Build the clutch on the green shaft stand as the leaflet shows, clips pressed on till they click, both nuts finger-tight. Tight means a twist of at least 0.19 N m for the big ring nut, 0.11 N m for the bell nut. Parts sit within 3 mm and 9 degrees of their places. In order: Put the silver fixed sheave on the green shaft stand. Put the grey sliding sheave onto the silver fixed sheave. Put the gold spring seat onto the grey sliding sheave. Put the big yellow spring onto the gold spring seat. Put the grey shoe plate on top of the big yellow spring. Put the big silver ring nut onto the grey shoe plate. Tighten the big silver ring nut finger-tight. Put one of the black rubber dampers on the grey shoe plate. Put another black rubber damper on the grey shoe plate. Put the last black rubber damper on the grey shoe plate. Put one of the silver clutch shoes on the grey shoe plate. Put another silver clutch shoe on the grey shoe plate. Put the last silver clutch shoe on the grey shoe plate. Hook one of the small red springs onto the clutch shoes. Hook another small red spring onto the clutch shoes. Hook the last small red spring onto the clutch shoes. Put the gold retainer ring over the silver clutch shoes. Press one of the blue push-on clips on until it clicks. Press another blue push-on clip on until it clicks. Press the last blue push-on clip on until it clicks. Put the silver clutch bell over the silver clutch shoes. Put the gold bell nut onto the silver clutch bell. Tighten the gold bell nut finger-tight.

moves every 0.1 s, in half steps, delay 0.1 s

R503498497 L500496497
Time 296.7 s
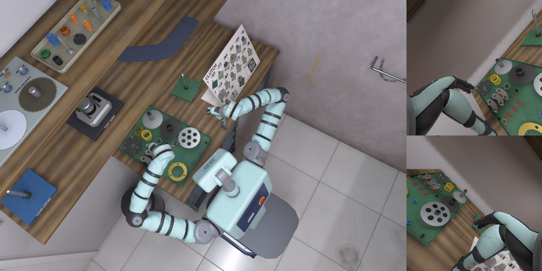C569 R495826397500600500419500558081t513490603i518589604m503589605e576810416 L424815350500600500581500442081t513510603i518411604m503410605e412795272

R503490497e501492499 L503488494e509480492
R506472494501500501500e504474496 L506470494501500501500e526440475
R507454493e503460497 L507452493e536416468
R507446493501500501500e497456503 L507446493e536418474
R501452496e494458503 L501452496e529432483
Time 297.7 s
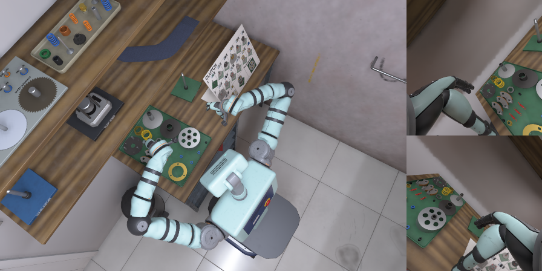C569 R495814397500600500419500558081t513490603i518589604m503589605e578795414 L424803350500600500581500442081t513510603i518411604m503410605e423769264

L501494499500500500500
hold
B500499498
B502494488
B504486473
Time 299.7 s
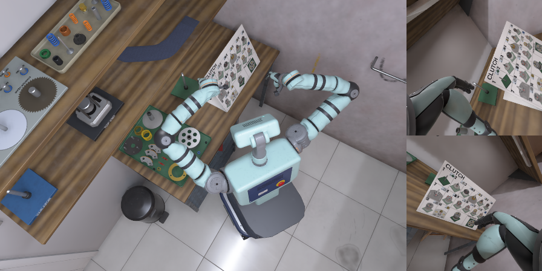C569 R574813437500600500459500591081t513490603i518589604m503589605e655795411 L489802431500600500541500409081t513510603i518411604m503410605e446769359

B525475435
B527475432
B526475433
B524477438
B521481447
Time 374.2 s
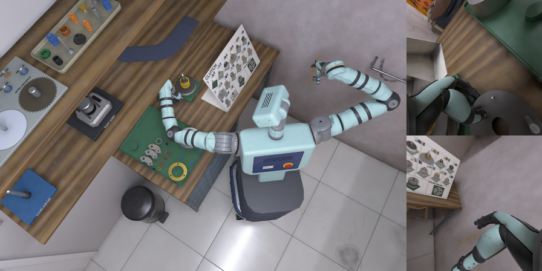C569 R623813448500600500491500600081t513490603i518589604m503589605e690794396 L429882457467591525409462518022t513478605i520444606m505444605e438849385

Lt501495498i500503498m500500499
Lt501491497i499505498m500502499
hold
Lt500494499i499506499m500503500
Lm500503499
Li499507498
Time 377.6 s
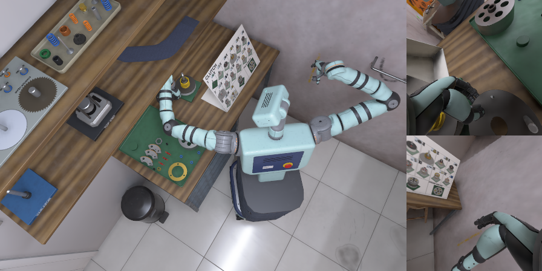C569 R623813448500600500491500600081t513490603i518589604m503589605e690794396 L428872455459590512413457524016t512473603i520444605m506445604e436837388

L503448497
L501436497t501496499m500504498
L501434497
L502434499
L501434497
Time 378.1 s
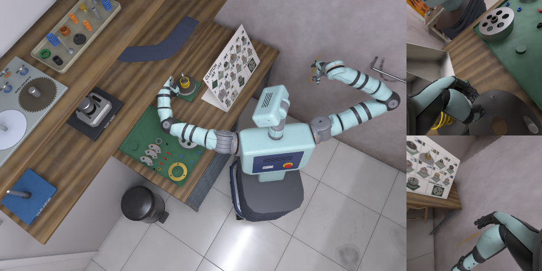C569 R623813448500600500491500600081t513490603i518589604m503589605e690794396 L428858455458590512413457524016t513474603i520445605m506445604e434826389

L501434497e500446506
L504434499501498502500e502446506
L507434502501494502500e505448509
L509438507501490502500
L515450516500482500500
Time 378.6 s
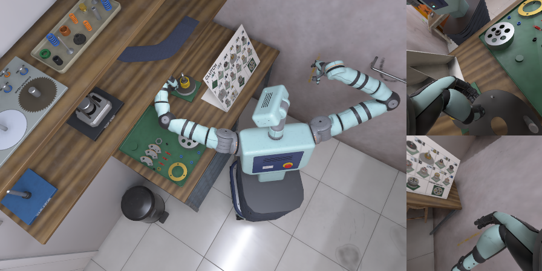C569 R623813448500600500491500600081t513490603i518589604m503589605e690794396 L428842456458590511413456522016t513474603i520445605m506445604e435812391

L522466524500474500500
L524480527501470502500
L524486529503470501500
L524488527503470501500
L525490527500470500500
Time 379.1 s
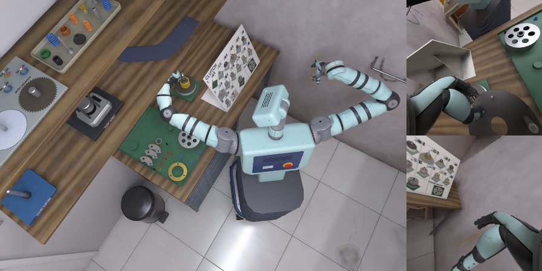C569 R623813448500600500491500600081t513490603i518589604m503589605e690794396 L434836463457590500410457499016t513474603i520445605m506445604e439810398

L524488527500470500500
L524488527501470502500
L524488527501470502500
L524488527501470502500
L524488527501470502500
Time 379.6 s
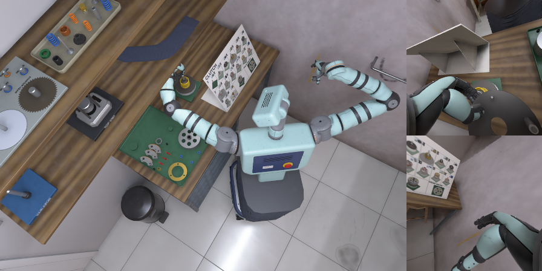C569 R623813448500600500491500600081t513490603i518589604m503589605e690794396 L440834471459590487414457473016t513474603i520445605m506445604e443808405

L524488527503470501500
L524490527503470501500
L523488525500470500500
L523488525500470500500
L524488527501472502500
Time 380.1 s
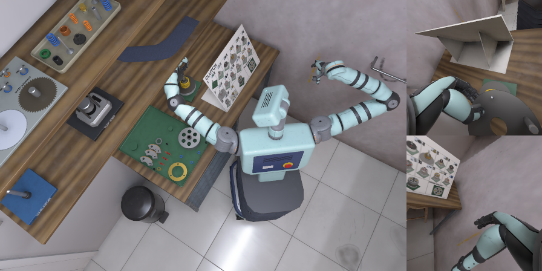C569 R623813448500600500491500600081t513490603i518589604m503589605e690794396 L446832478464590477424457451016t513474603i520445605m506445604e447807410

L524488527501470502500
L523490525501470502500
L519498522500474500500
L515504516500480500500
L510502509501488502500
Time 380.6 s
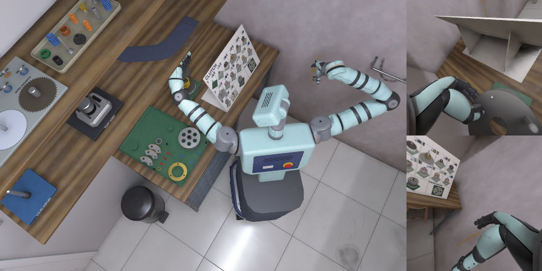C569 R623813448500600500491500600081t513490603i518589604m503589605e690794396 L452831485471590468440457432016t513474603i520445605m506445604e453806417

hold
hold
hold
hold
hold
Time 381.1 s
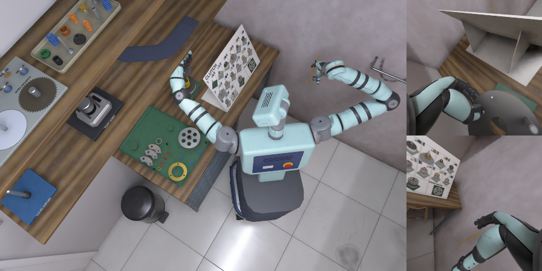C569 R623813448500600500491500600081t513490603i518589604m503589605e690794396 L453832486473590467444457429016t513474603i520445605m506445604e453806417

L500496496
L500496494
hold
hold
hold
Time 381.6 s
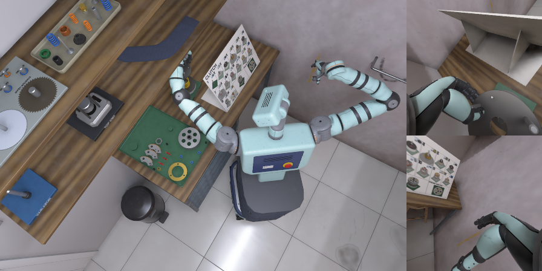C569 R623813448500600500491500600081t513490603i518589604m503589605e690794396 L452832486473590467444457429016t513474603i520445605m506445604e453806417

L503498497499500498500
L505506496499498498500
L503526497499498498500
L501544497
L501552497
L501554497
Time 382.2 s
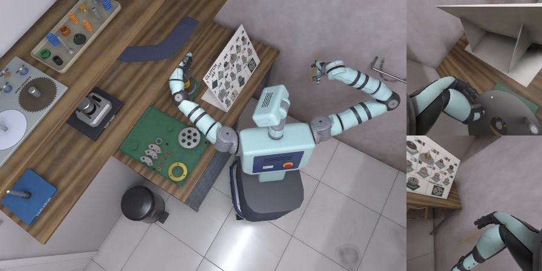C569 R623813448500600500491500600081t513490603i518589604m503589605e690794396 L453840486474591466444458429016t513474603i520445605m506445604e451811416

L503550497
L503542497
L501524497
hold
hold
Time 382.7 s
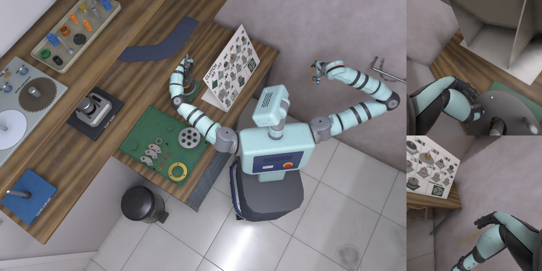C569 R623813448500600500491500600081t513490603i518589604m503589605e690794396 L453852486474591466444458429016t513474603i520445605m506445604e449816414

hold
L500498496501498502500
L500504494501496502500
L500508496
L501510497
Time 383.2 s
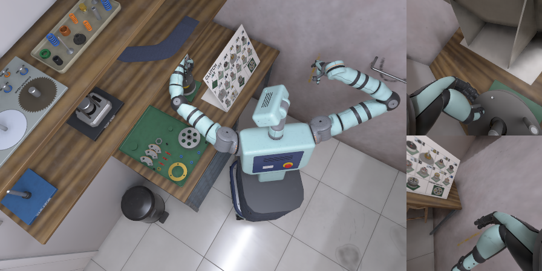C569 R623813448500600500491500600081t513490603i518589604m503589605e690794396 L453853486474591466445458428016t513474603i520445605m506445604e448817413

L501512497
L501510497
hold
L501496497
hold
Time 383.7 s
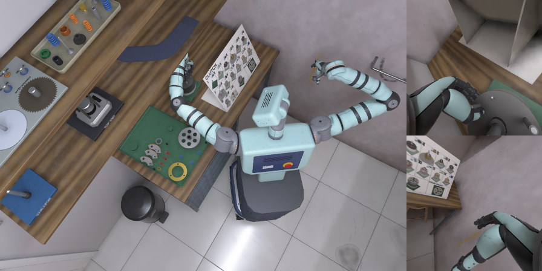C569 R623813448500600500491500600081t513490603i518589604m503589605e690794396 L452857486475591466445458428016t513474603i520445605m506445604e448819413

hold
L503496497t500497500i500504499
L501496497500500500500t500499500i500501500m500501500
L501496497t500501500i500499500m500499500
Lt500501500i500499500m500499500
Lt500502500i500498500m500498500
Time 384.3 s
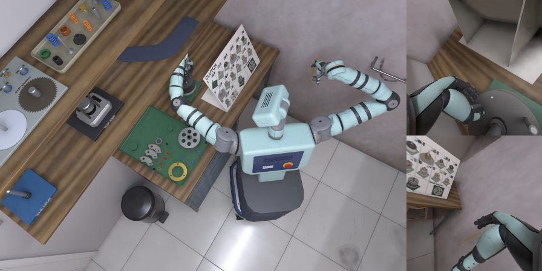C569 R623813448500600500491500600081t513490603i518589604m503589605e690794396 L452857486475591467445458428020t512475604i520443605m506443604e448819413

Lt500502500i500498500m500498500
Lt500507500i500494500m500494500
Lt500508500i500493499m500493500
Lt500507501i500495500m500495501
Lt500505501
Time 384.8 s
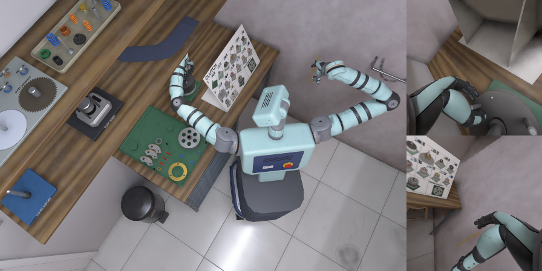C569 R623813448500600500491500600081t513490603i518589604m503589605e690794396 L453857486475591466445458428034t512483604i520436605m506436605e448819413

L501492497
L501468497
L501442497
L501422497
L501410497
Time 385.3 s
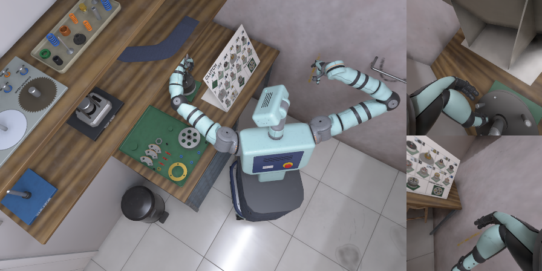C569 R623813448500600500491500600081t513490603i518589604m503589605e690794396 L453846486475591466445458428038t512486605i520435605m506436605e449813415

L500414496
L500432496
L501460497
hold
L499496498
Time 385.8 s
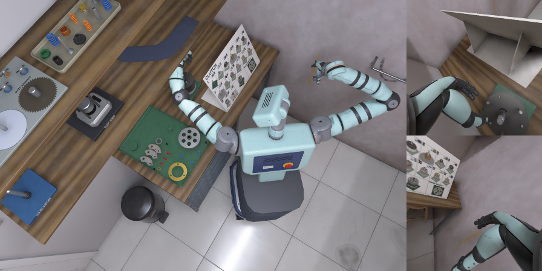C569 R623813448500600500491500600081t513490603i518589604m503589605e690794396 L453832486475591466445458428038t512486605i520435605m506436605e453806417

hold
hold
B500500501
B498501511
B495502528
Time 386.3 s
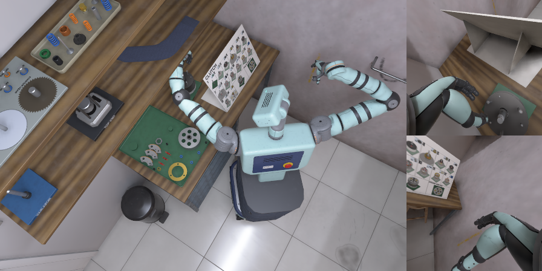C569 R622813449499600500489500599081t513490603i518589604m503589605e690794397 L451832484475591466446458427038t512486605i520435605m506436605e452806415

B492503544
B490504553
B489504555
B491503548
B494502532
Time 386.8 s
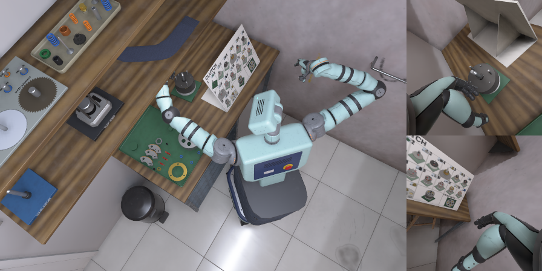C569 R600813451500600500471500596081t513490603i518589604m503589605e677794414 L425832455482591462461458418038t512486605i520435605m506436605e439806388

B497501514
hold
hold
hold
hold
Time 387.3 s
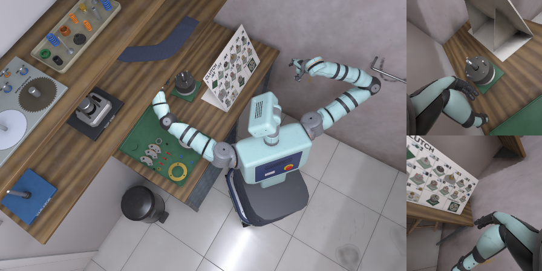C569 R598813452500600500469500595081t513490603i518589604m503589605e675794416 L423832452483591461463458417038t512486605i520435605m506436605e438806384

hold
hold
hold
L497508480504488501500t501502500i500498500m500497500
L491522457509474503500t501506500i500494500m500494500
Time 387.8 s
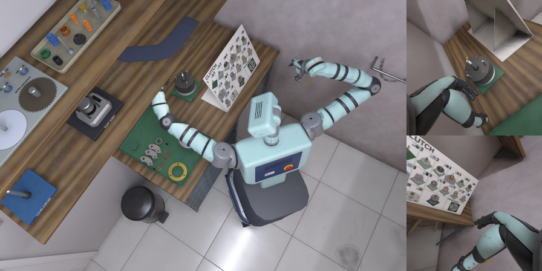C569 R598813452499600500469500595081t513490603i518589604m503589605e675794416 L423833450483591462466458416038t512486605i520435605m506435605e436807381

L484536436513462504500
L480544420515452504500
L480548412517446504500
L482552412517444504500
L482552412517446504500
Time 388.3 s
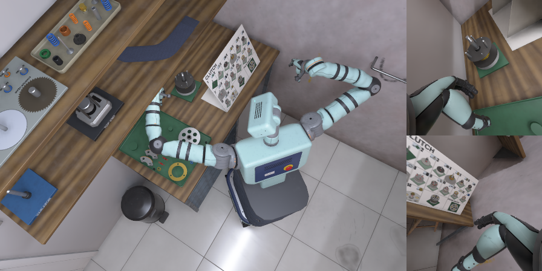C569 R597813451500600500469500595081t513490603i518589604m503589605e675794416 L417846430494595470509471405049t513492605i520429605m506430605e426807348

L482550412517446505500
L482550412517446505500
L480552412517446505500
L480552412517444505500
L482550412519444503500
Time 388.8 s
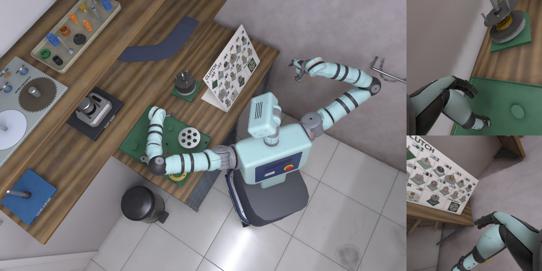C569 R598813451500600500469500595081t513490603i518589604m503589605e675794416 L411861407500599486557488419050t513492605i520429605m506430605e434791324

L485550413519446503500
L485550417517450505500e521478479
L488548437511460504500
L492542459509474503500
L497526478504486501500
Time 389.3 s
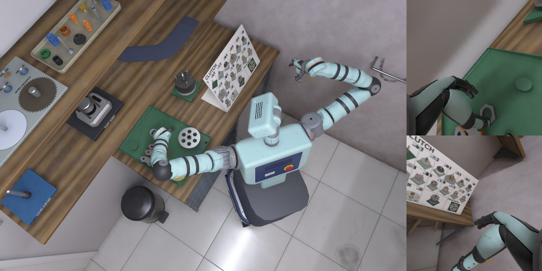C569 R598813451500600500469500595081t513490603i518589604m503589605e675795416 L408874389501600499584499446050t513492605i520429605m506430605e439785319

hold
hold
hold
hold
hold
L500498500
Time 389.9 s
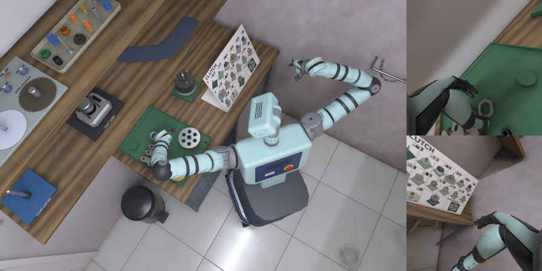C569 R598813451500600500469500595081t513490603i518589604m503589605e675795416 L407876388500600500586500449050t513492605i520429605m506430605e438786319

hold
hold
hold
L500510498500502500500
L499524496
L501528496500502502500
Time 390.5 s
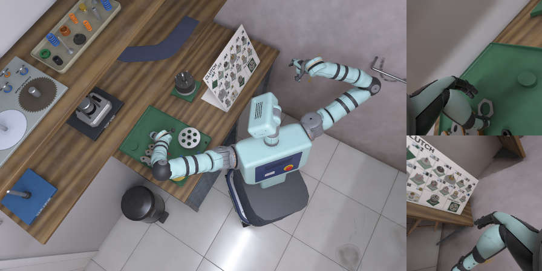C569 R598813451500600500469500595081t513490603i518589604m503589605e675795416 L407879388500600500586500448050t513492605i520429605m506430605e437787320

L502522498
L502510498500500500500
hold
hold
Lt500497500i500503500m500503500
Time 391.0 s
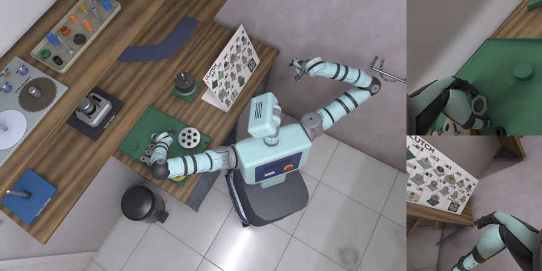C569 R598813451500600500469500595081t513490603i518589604m503589605e675795416 L407883388500600500585500448049t513492605i520429605m506430605e436789321

Lt500491500i500508500m499508500
Lt500498500i500502500m500503500
Lt500494499i500502500m500502499
Lt500499500i500503500m500502500
Lt500496500i500505500m500505500
Lt500496500i500505500
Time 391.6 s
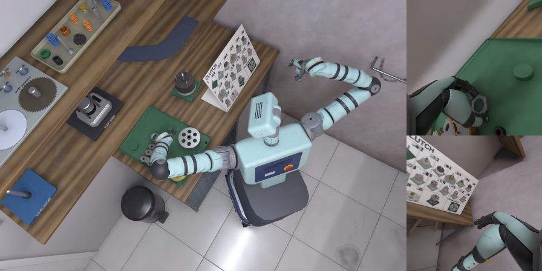C569 R598813452500600500469500595081t513490603i518589604m503589605e675795416 L407883388500600500585500448037t513485605i520435605m506436605e436789321

Lt500499500i500501500m500501500
Lt500492498i500503499m500502499
Lt501486497i499506499m500505498
Lt501483496i499508498m499507498
hold
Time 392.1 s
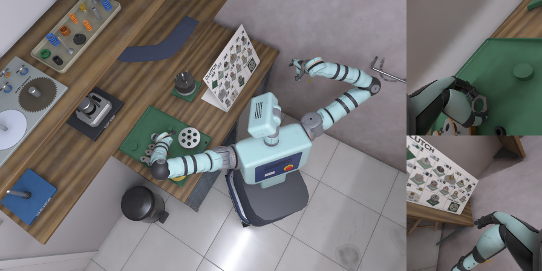C569 R598813452500600500469500595081t513490603i518589604m503589605e675795416 L407883388500600500585500448033t513483604i520437605m506437605e436789321

Lt501484497i499509499m500508498
hold
Lm500508498
L502494500
L503476504500502500500
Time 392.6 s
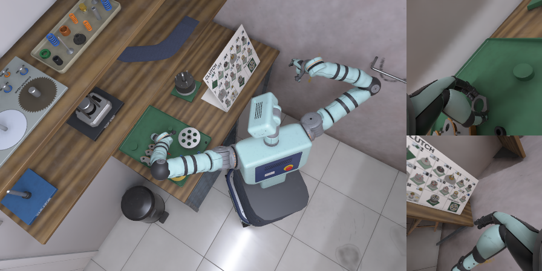C569 R598813451500600500469500595081t513490603i518589604m503589605e675795416 L407883388500600500585500448033t513483604i520438606m506438605e436789320

L506456511500504500500
L518450536500510500500
L527450561500518500500
L534452576500522500500
L537452583500524500500
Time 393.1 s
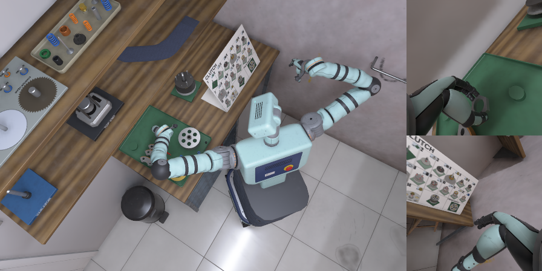C569 R598813451500600500469500595081t513490603i518589604m503589605e675795416 L412871400500600499578500438033t513483604i520438606m505438605e436788321

L537452585502524500500
L537452583502524500500
L537452583500524500500
L539452585500526500500
L539452585502526500500
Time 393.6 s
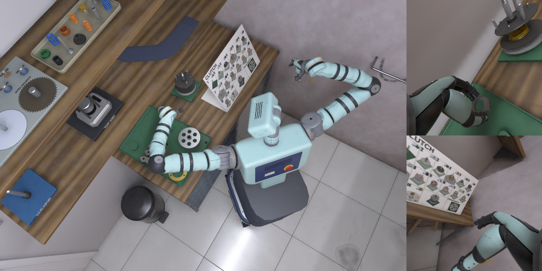C569 R598813451500600500469500595081t513490603i518589604m503589605e675795416 L423858424500600499562499421033t513483604i520438606m505438605e429800332

L537454585502524500500
L537454583502524500500e488540579
L537452583502524502500
L539452583502524502500
L539452585502524500500
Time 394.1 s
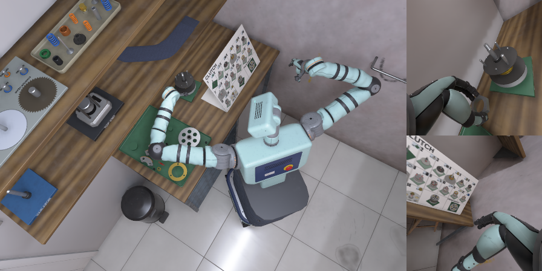C569 R598813452500600500469500595081t513490603i518589604m503589605e675794416 L434846447500600500542500409033t513483604i520438606m505438605e427811354

L537452583500524500500
L537454583500524502500
L539454583502524502500
L536456579502524500500
L527476561502518500500
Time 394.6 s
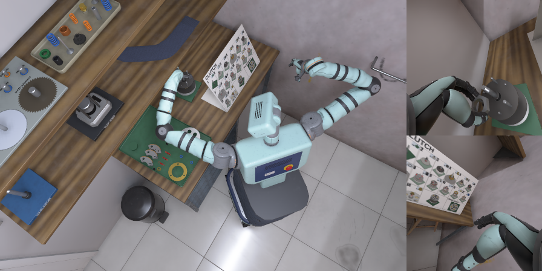C569 R598813452500600500469500595081t513490603i518589604m503589605e675794416 L444834470500600498519498402033t513483604i520438606m505438605e434813379

L518500540502510502500
L507506517504506501500
L500500502
hold
hold
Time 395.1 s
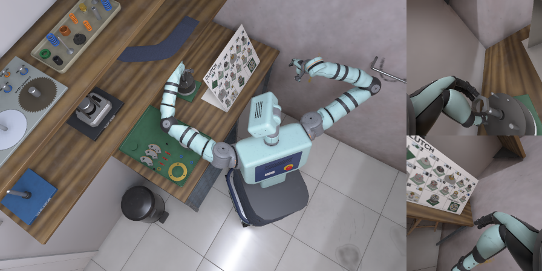C569 R598813451500600500469500595081t513490603i518589604m503589605e675794416 L447835476500600500514500401033t513483604i520438606m505438605e437814384

hold
hold
L502510498
L502526498502500500500
L500534498
L499536496
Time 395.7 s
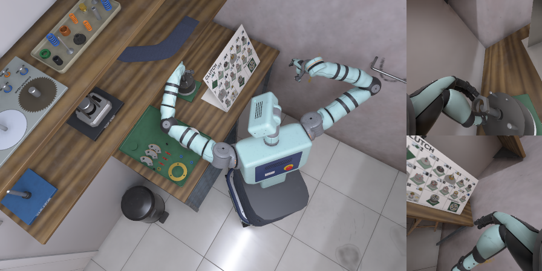C569 R598813452500600500469500595081t513490603i518589604m503589605e675794416 L447839476500600501514501401033t513483604i520438606m505438605e436817383

L502536498
L500536498
L502536498
L502534498
L499520496
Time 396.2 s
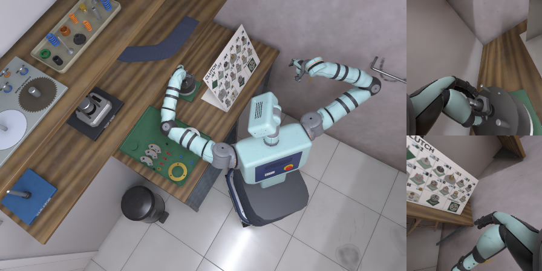C569 R598813452500600500469500595081t513490603i518589604m503589605e675794416 L447850476500600501514501401033t513483604i520438606m505438605e436822381

hold
hold
L502496498
L502498498
L502506498500500498500
L502514498
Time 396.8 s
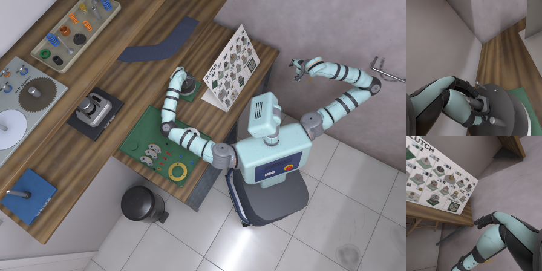C569 R598813452500600500469500595081t513490603i518589604m503589605e675794416 L447852476500600501514501401033t513483604i520438606m505438605e435823381

L500510498500500498500
hold
hold
hold
Rt504502501i500502499
Rt528520501i501511495m500507499
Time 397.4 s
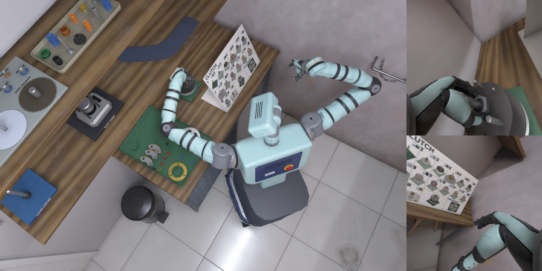C569 R598813451500600500469500595081t513490603i518589604m503589605e675794416 L447854476501600501514500401033t513484604i520438606m505438605e435824381

Rt548546491i502519490m500518495
Rt545568474i504528480m500527490
Rt514576461m500526487
Rt488558467m500519488
Rm500510492
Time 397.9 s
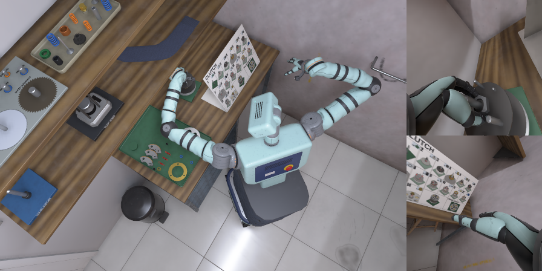C569 R598813452500600500469500595048t568554582i521613589m503616597e675794416 L447854476501600501514500401033t513484604i520438606m505438605e435824381

Rt489510496i501501499m500503497
Rt494500503i502498502m500481512
Rt493492510i502489509m501433512
Rt487486513i502481513m501412479
Rt481484510m501432455
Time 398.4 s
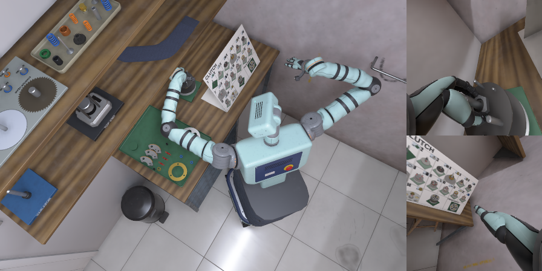C569 R598813451500600500469500595002t545580571i523609593m504581606e675794416 L447854476501600501514500401033t513484604i520438606m505438605e435824381

Rt485490506i501491505m500472456
Rt490494503m500496479
Rt496498500i500499500
Rt499497500i500499500m500501495
R487502492500496500500i500501499 Lt500492498i500504499m500504499
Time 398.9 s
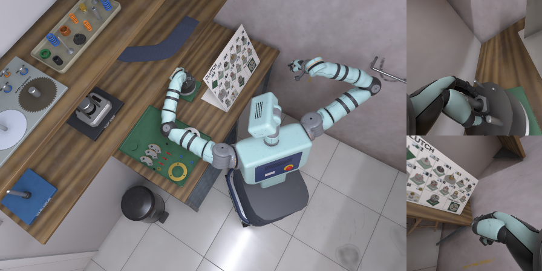C569 R598813451500600500469500595000t527568580i524593603m504533558e675794416 L447854476501600501514500401033t513484604i520438606m505438605e435824381

R461512482502488502500i501502499 Lt501500500i500501500m500501500
R435522473503480504500 L502484500t500501500i500499500m500499500
R418528464503474504500 L502456500502500500500t500501500i500498500m500498500
R409532459505470503500i500503498 L509438505509506503500
R405532458505470503500 L518440513515516506500t500505500i500494500m500494500
